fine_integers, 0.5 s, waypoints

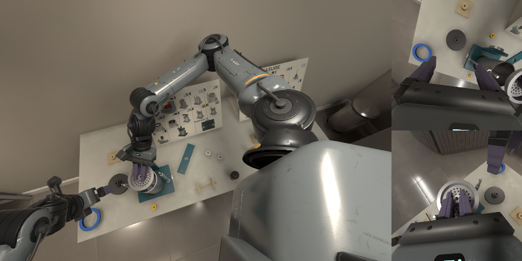R 398 -107 259, 0 71 -71, 100 0 0, 17. L 540 -7 239, 15 -23 -96, -75 -66 4, 94. Camera 174 -61 849, 10 -43 -90, -97 -22 0
39826,-10746,25932,-17578,-17565,-7255,1669,53956,-675,23890,27130,-12191,3502,9400

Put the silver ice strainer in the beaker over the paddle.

39919,-10348,24852,-17628,-17635,-7229,38,53958,-651,23896,27098,-12248,3498,9400
